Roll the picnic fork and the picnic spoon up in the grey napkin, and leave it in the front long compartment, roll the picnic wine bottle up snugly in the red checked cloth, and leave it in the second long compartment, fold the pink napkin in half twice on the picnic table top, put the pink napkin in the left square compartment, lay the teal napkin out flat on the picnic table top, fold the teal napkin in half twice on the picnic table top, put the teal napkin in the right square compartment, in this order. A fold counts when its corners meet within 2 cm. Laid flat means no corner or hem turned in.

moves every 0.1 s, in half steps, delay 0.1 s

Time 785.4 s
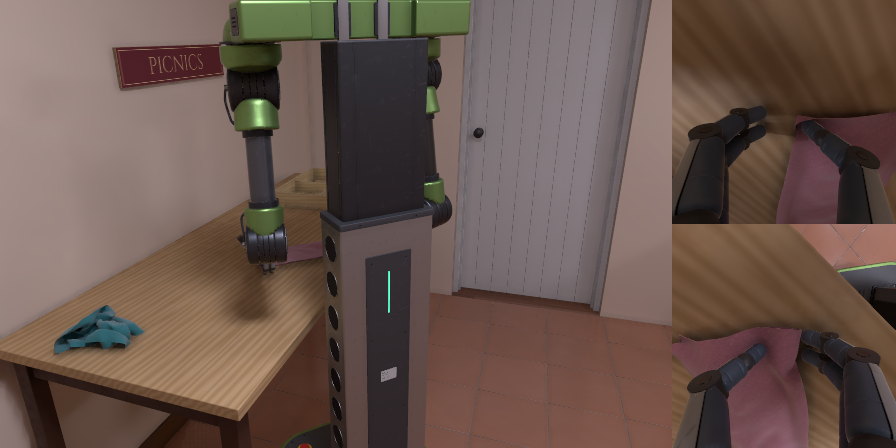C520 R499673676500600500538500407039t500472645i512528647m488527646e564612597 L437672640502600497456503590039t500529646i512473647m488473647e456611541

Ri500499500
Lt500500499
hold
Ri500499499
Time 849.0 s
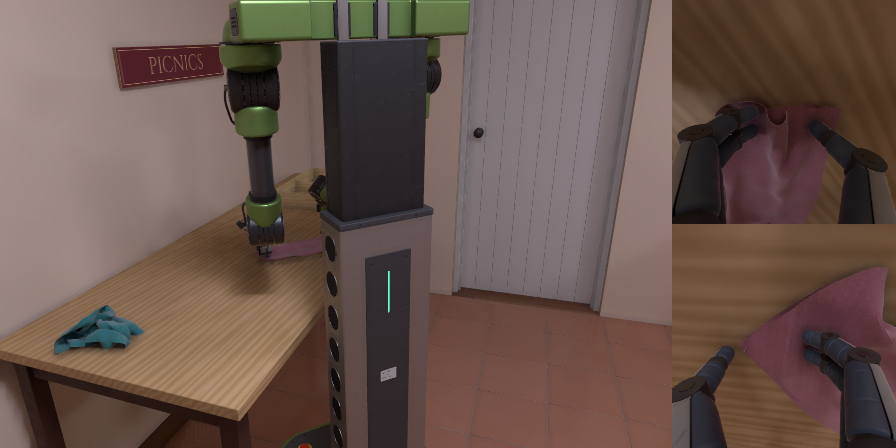C520 R491672706502600508473508404076t500435646i512528647m488529647e543612620 L429672675501600497456503590055t500536646i512465647m488464647e451613576

hold
Lt500501500
L500500498
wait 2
Lt500506500i500495500m500495500
Lt500516499i500487500m500487500
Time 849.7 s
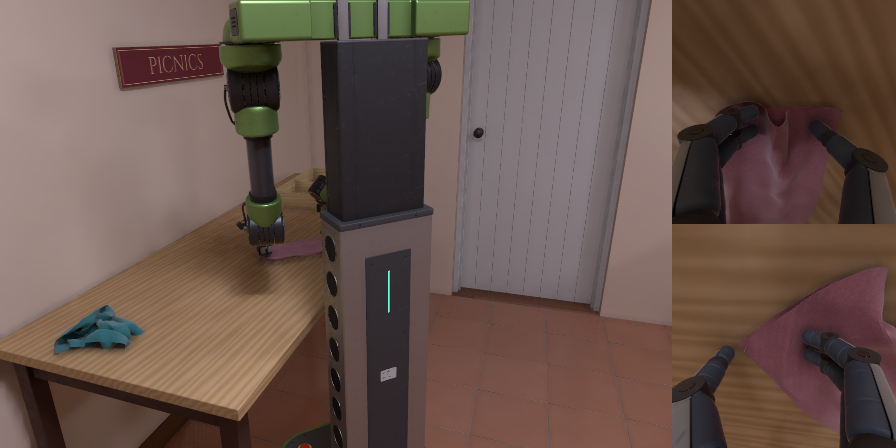C520 R491672706502600508473508404076t500435646i512528647m488529647e543612620 L429672675501600497456503590056t500537646i512464647m488464647e451613575

L500502500t500523499i500483500m500483500
Lt500522498m500487500
Lt500516498m500491500
L502502498m500495499
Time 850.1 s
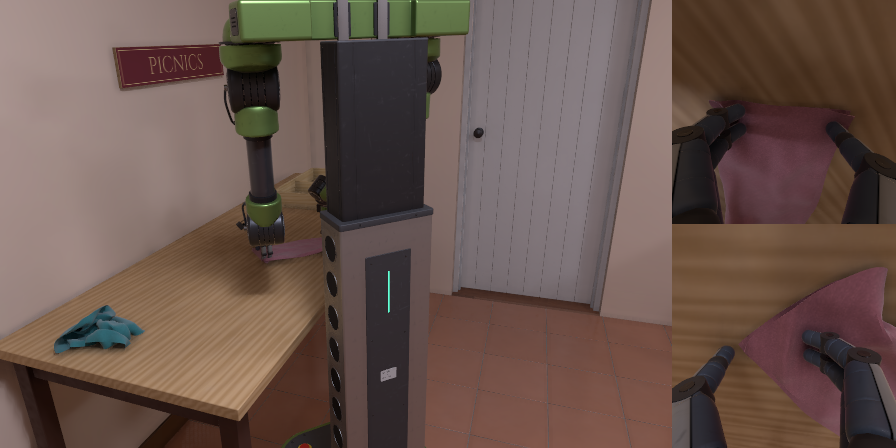C520 R491672706502600508473509404076t500435646i512528647m488529647e543612620 L429673675501600497456503590095t500560644i512448647m488448647e451613576

Lt500504499m500496499
Lt500493502i500503500m500503500
Lt500484502i500507500m500508500
L500502498t500479502i500511500m500512500
